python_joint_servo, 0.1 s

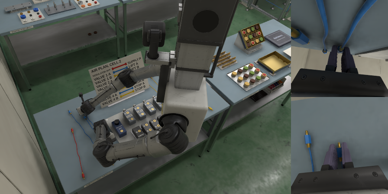R joints 48 20 -78 56 15 -68 -78, 635 -249 24, 45 -46 -77, -71 -70 0, 14. L joints 56 3 -107 66 79 -98 24, 369 43 23, -43 47 -77, -75 -67 0, 14. Torso joints 534. Base. Camera 142 783 1422, 3 -65 -76, -99 -10 4
right.servo_j([0.841, 0.342, -1.363, 0.971, 0.259, -1.190, -1.360])
right.gripper.move(0.014)
left.servo_j([0.969, 0.055, -1.860, 1.155, 1.386, -1.709, 0.418])
left.gripper.move(0.014)
torso.move(0.534)
base.move(0.000, 0.000, 0.000)

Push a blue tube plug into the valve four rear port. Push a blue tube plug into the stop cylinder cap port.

right.servo_j([0.858, 0.375, -1.316, 1.026, 0.393, -1.214, -1.455])
right.gripper.move(0.000)
left.servo_j([0.998, 0.123, -1.837, 1.306, 1.339, -1.641, 0.483])
left.gripper.move(0.000)
